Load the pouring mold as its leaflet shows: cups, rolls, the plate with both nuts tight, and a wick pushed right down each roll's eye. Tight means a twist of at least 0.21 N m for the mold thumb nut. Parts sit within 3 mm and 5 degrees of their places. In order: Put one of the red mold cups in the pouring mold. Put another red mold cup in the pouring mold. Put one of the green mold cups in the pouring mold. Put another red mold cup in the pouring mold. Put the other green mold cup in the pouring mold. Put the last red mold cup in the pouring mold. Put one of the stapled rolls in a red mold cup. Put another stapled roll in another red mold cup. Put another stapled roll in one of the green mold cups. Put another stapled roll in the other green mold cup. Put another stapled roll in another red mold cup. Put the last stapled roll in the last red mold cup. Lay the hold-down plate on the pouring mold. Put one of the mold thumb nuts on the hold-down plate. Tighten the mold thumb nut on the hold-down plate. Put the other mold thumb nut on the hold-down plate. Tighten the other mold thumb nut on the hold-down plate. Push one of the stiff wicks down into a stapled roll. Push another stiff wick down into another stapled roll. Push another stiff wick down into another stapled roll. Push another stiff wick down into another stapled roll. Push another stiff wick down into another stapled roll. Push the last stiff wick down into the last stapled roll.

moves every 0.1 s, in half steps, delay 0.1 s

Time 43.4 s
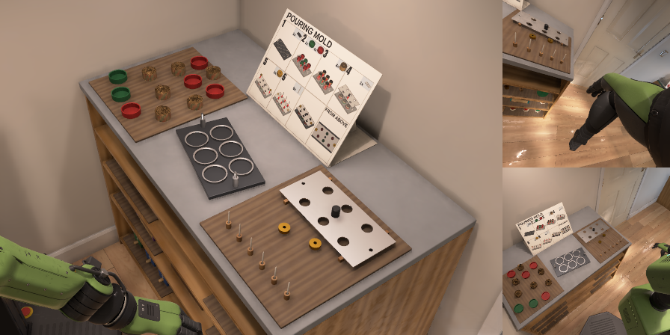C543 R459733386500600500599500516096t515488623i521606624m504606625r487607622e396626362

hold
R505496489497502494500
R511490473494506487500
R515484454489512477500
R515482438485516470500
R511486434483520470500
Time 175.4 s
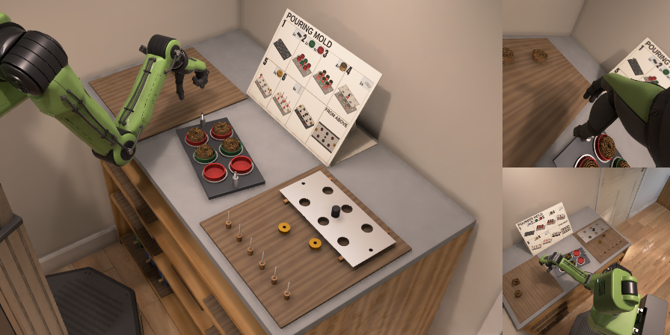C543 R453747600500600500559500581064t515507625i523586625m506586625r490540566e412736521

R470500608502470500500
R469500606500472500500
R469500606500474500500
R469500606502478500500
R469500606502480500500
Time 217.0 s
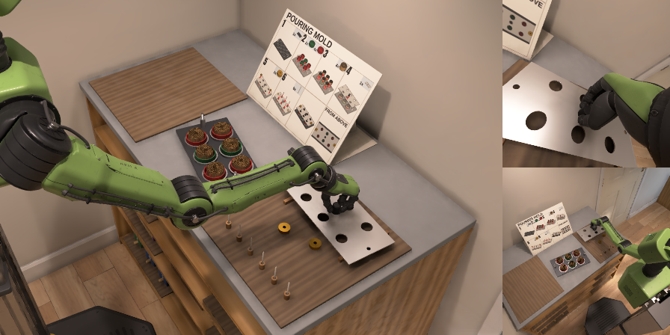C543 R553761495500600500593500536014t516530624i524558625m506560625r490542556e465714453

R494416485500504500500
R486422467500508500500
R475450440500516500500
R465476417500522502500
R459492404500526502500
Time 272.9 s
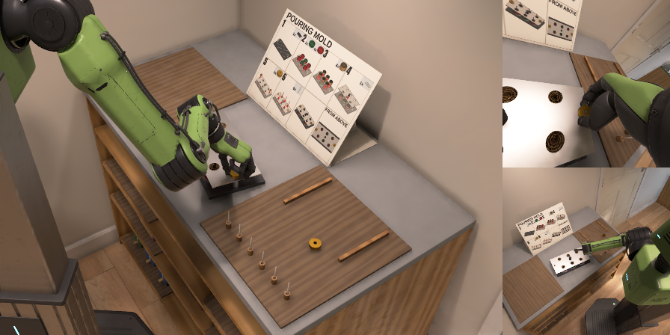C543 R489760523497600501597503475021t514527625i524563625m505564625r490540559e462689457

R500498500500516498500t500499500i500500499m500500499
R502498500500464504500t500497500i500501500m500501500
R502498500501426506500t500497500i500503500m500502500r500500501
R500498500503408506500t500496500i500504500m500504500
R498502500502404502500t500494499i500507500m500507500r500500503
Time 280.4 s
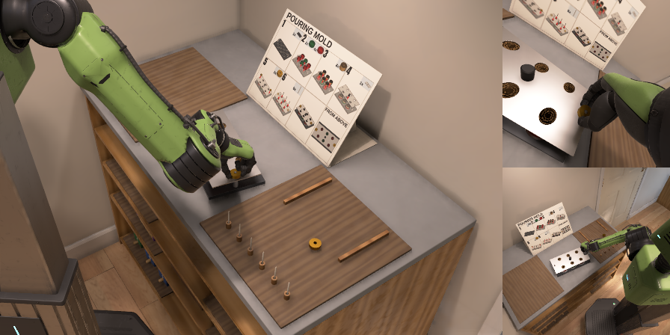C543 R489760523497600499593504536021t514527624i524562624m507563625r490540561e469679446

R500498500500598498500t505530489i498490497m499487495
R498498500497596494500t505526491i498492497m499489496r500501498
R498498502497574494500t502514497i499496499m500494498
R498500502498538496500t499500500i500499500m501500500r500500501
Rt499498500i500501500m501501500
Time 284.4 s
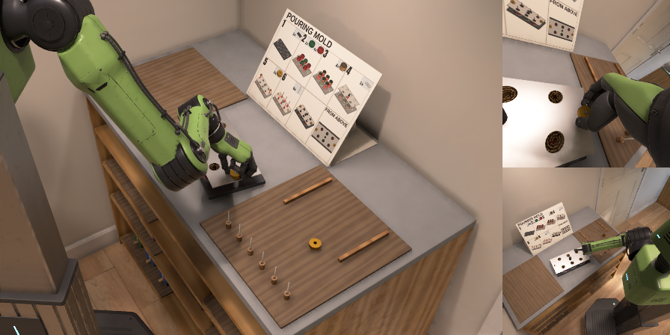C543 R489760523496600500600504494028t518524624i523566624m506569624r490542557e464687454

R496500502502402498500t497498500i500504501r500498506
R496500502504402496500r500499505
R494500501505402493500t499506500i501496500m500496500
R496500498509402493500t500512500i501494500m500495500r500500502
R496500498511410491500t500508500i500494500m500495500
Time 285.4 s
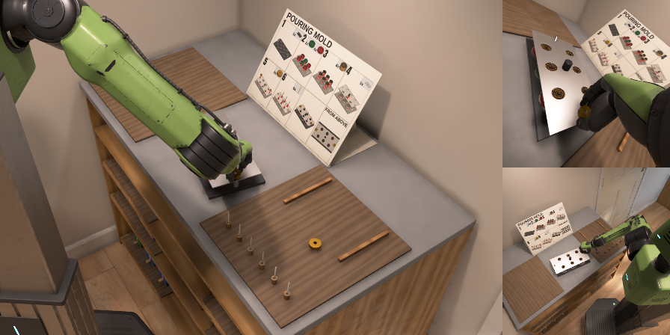C543 R488760523503600503541496591025t516524625i524563626m506565626r490540566e478666442

R502498504495596507500t505539483i498483493m499486493
R504498502497596506500t505536485m500485494r500500497
R504498502498596504500t504535486i498483494r500500497
R502498500498596502500t504533487i497486495m500487495
R502498500498596500500t504530489i497488496m499488496r500500497
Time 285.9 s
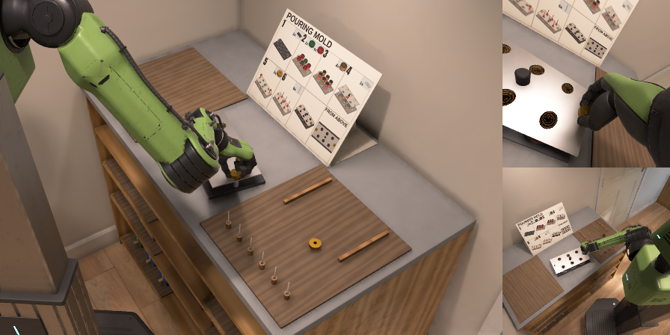C543 R489760523496600500596504527020t516528624i525561625m506564624r490540561e468681448

R500498500498596496500t503526491i497490497m499490496
R498498498497588494500t502518495i498493498m500493498
R498500498497556494500t500506499i500497499m501497499r500500501
Rt500499500i500500499m501500499
Rt500498500i500501500m500501500
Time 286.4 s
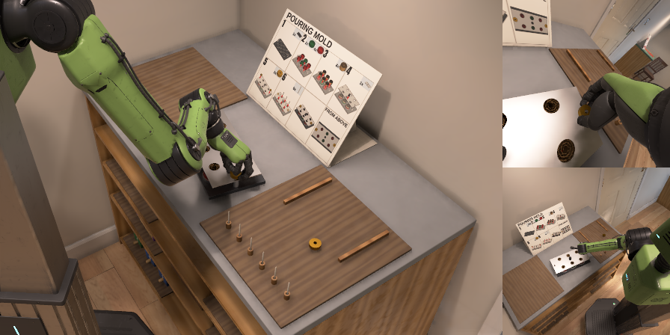C543 R489760523499600501588501452022t516528625i525563625m506566625r490540559e459692463

Rt500497500i500502500m500502500r500500501
Rt500496500i500503500m500504500
Rt500493500i499508500m500507500r500500503
Rt500495500m500505500r500500504
Rt500498499m500502500r500500504
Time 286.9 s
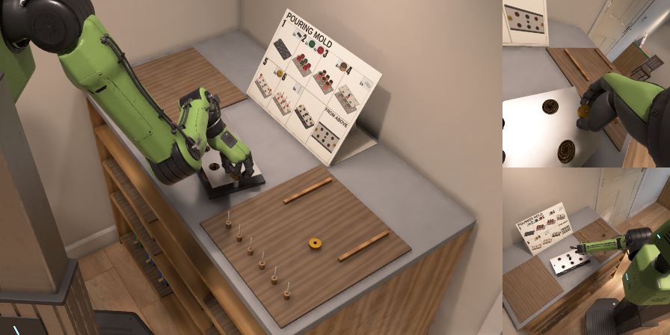C543 R489760523499600500587501451032t516522625i525568625m507571625r490540561e459692463

R500498500500494500500r500500503
R502498502500462504500t500501500
R502500502501426506500
R502500500500408504500
R498500500502404502500
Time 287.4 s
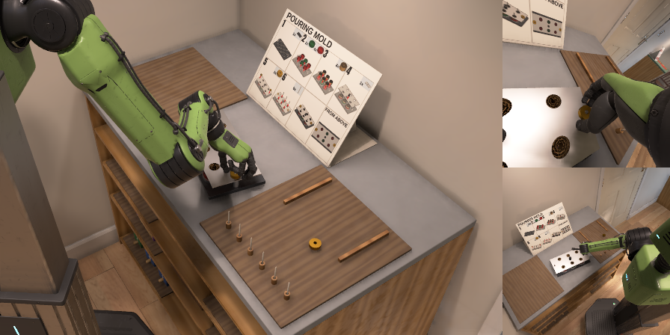C543 R489760523497600500597503477037t516520624i524573625m507573625r490540565e462689457

R496500500502404500500
R496500502502402498500
R496500502504404496500
R496500500505404493500t499504500i500496500m500496500
R498502498509404493500t499505500i500495500m500495500
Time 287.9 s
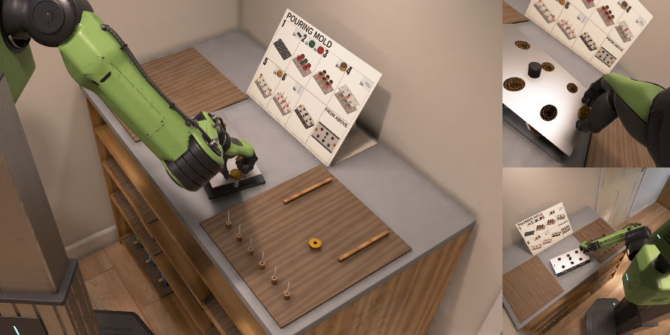C543 R489760524499600498580502560037t516520625i524573625m507573625r490540566e472675444

R498500496511410491500t500505500
R500498496507444493500t500501500i500495500m500495500
R502500500502486498500t500503499i500499500m500499500
R502502504496536504500t500515496i499494499m499494498r500500499
R502502504491574509500t502529490i498489496m499489495r500500497
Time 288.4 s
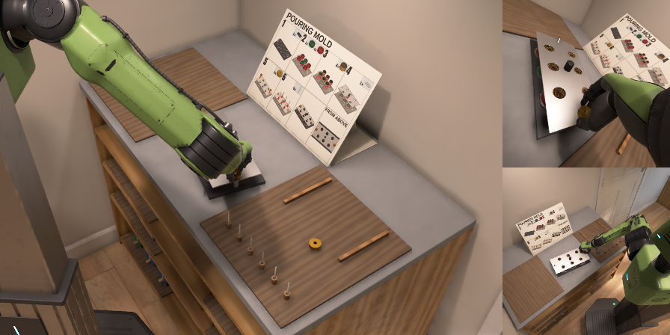C543 R488760523504600505532494594027t516524625i524566625m507566625r490540566e479665442

R502500504493592509500t503537485i498484494m499485493
R504498504495596509500t504534486i498487495r500500497
R504498504497598506500i498486495m500485494r500500497
R504498502496598504500t504532487i498488496m500486494
R502498500498598502500t503529489i499490497m500488496r500500497
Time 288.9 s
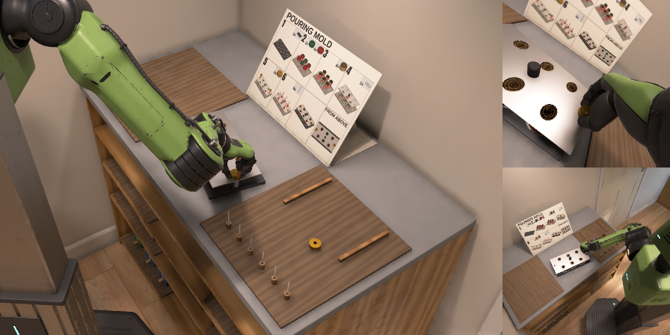C543 R489760523497600499590503544021t515527624i523563624m506564624r490540561e470678445

R502498500498596500500t503525492i499492498m499491497r500501497
R500498500498598496500t503522493i499493498m499492497
R500498500497592494500t502516496i499495499m500494498
R498498500497558494500t501505499i500498499m500498499r500499501
Rt500499500i500501500m501500500
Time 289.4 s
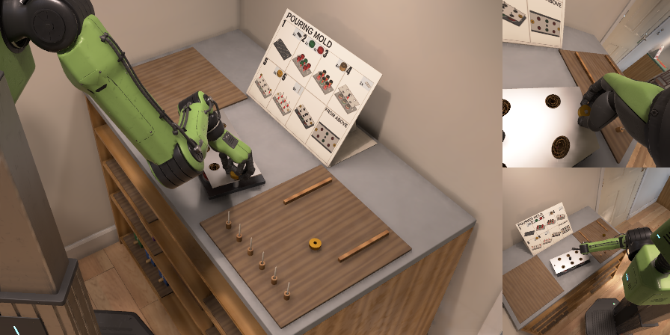C543 R489760523498600501592502460022t515527624i524564624m506565624r490541558e460691461

Rt501498500i500502500m500501500
Rt501497500i500503500m500502500
Rt501496500i500504500m500503500
Rt500494500i500505500m500505500r500500504
Rt500496500i500505500r500500505
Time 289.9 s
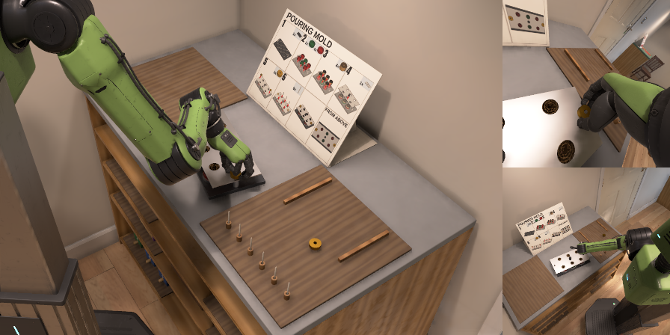C543 R489760523499600500588501452029t515524624i524567625m506569625r490540559e459692464

Rt500498500r500500505
R502500500500480502500i500502500r500500503
R502500500503444506500t500501500r500500502
R502500500503416506500i500501500
R500500500502406504500i500501500
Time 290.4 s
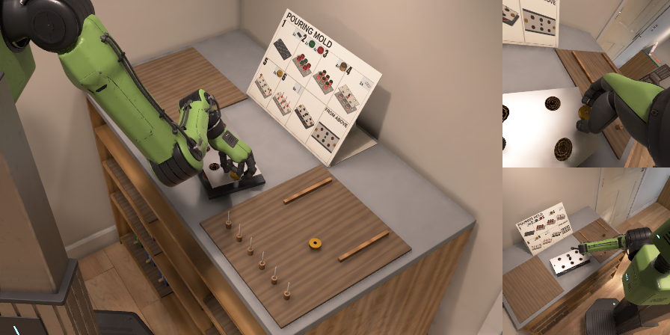C543 R489760523497600500595503469037t515520624i524572625m507573625r490540565e461690459

R498500500502404500500i500500501r500500501
R496500502502404498500
R496500502502402496500
R496500500503404494500
R498502498507404493500t500505500i500494500m500496500
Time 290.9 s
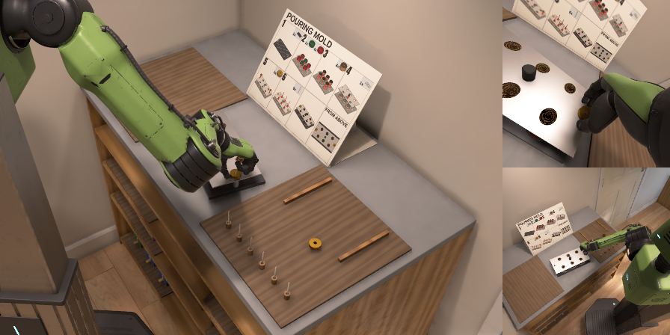C543 R489760524498600498585503553037t515521624i524573626m507573625r490540566e471676445

R498502498509404491500
R498500496509426491500i500494499m500496500
R500500496506462495500t500499500i500496500m500496501
R502502502500510502500t499498500m500496500
R504502504493558507500t499503500i500499500m500499500
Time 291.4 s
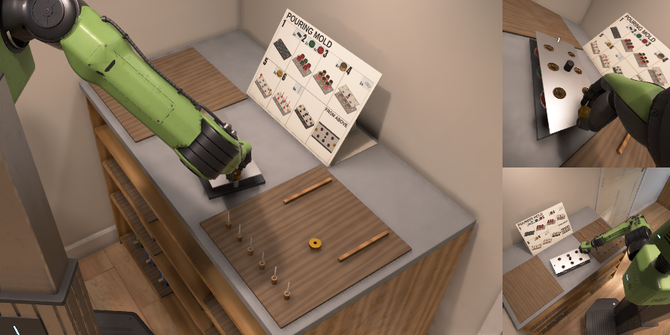C543 R488760523504600505531494595027t516525624i524566625m507568625r490540566e479665442

R504500504491586511500t501516496i499494498m499495497r500501498
R502500504493596509500t503529491i498488496m499490496r500500497
R502498504495598507500t504531489i498487496m499489495r500500497
R502498504496596504500t504530489i498486495m500489496r500500497
R504498502498596502500t505529490r500500497
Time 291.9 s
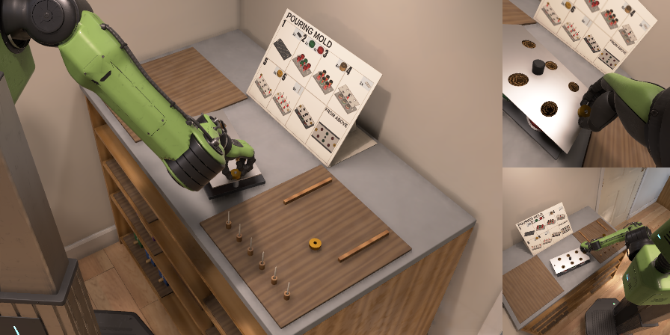C543 R488760523498600499586503552021t513527624i524563625m506564624r490540563e471677445

R504498500498598500500t507526491i498489496m500490496r500500497
R502498500498598498500t509522494i498492498m500492498r500500497
R500498498497598494500t510518495i498495498m500494498r500501497
R498498498497576494500t505509498i499498499m500496499r500500499
R497500494498538496500t497499500i500501500m499498499r500500502
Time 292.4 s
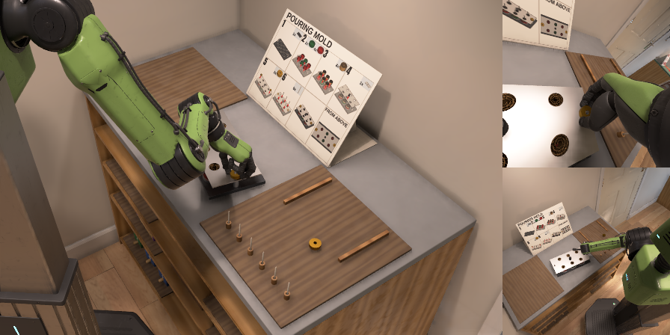C543 R489760524497600501594503467021t512528624i524561625m507567625r490540559e461690460

Rt494496500i501502500m499498499
Rt495495500i501503500m499500499
Rt497496499i500504500m500502499
Rt500494500i500507501m500506500r500500501
Rt503496501i499509501m500504501r500500503
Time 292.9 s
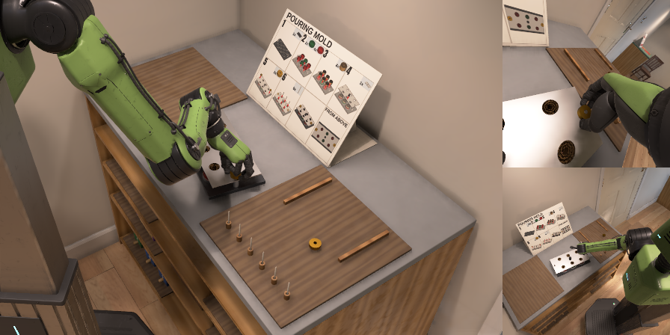C543 R489760523499600500587501451028t510524624i525565624m506568624r490540561e459692464

Rt504498501i499506501r500500504
Rt504500500m500501500r500500504
hold
R500500502t502501500
hold
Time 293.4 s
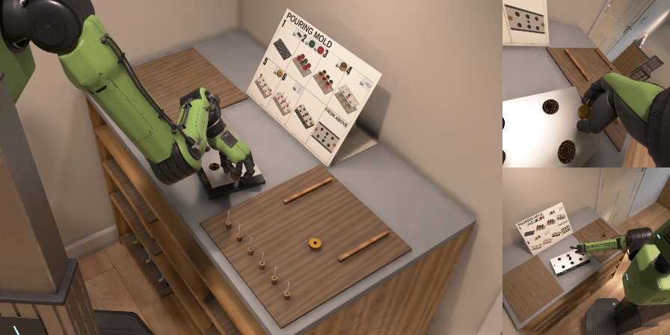C543 R489760523499600500587501452037t514520624i524573626m506573625r490540565e459692464

hold
hold
R500498500502462504500
R502500500503422506500
R502500498500406504500
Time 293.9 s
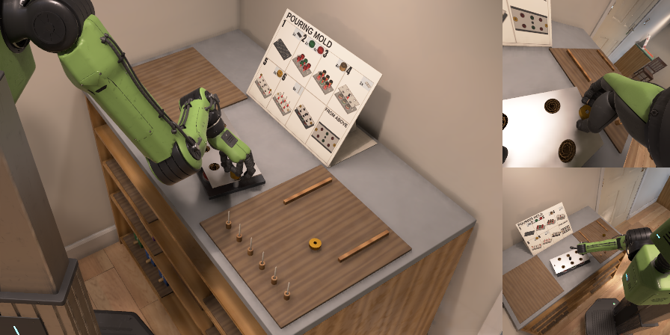C543 R489760524498600501592502461037t515521624i524573626m506573625r490540566e460691461

R498500500500404502500
R496500502502402500500
R496500502504404498500
R496500502504404496500
R496500500505404493500t500504500i500495500m500497501
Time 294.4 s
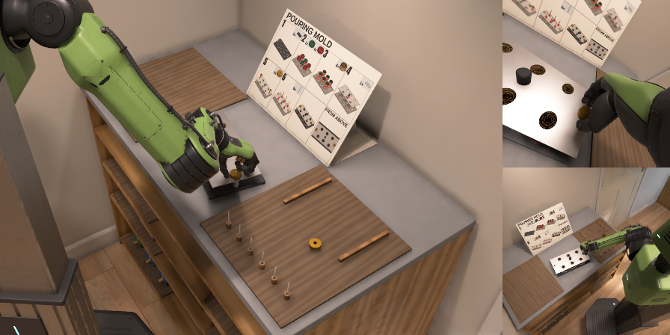C543 R489760524497600499589503546037t515521624i524573626m506573625r490540566e470678446

R498502498507402491500t500505500i500494500m500496501
R498500496511410491500t500505500i500494500m500495500
R500500496507444493500t499500500i500495500m500494500
R502502500502486498500t499504499i500498499m500498499
R504502504494536505500t500516496i499493498m500494498r500500498
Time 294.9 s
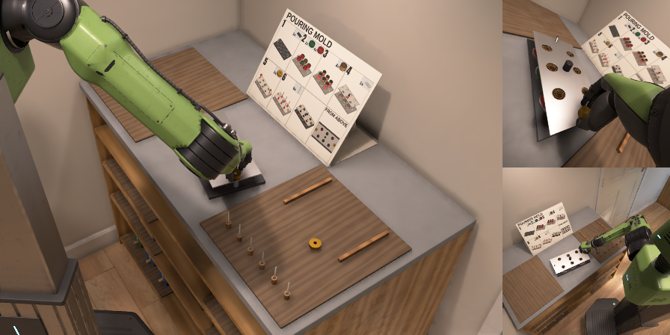C543 R488760523504600505532494594027t517524625i524566626m506567625r490540566e479666442

R506502503491574509500t501527491i498489496m499490495r500500497
R505500506493592509500t502533487i498486495m499487494
R506500503495598509500t503531489i498488496r500500497
R508500501497600506500t506531488i499488496m500486494r500500497
R508498501496600504500t509528490i499490497m500487495
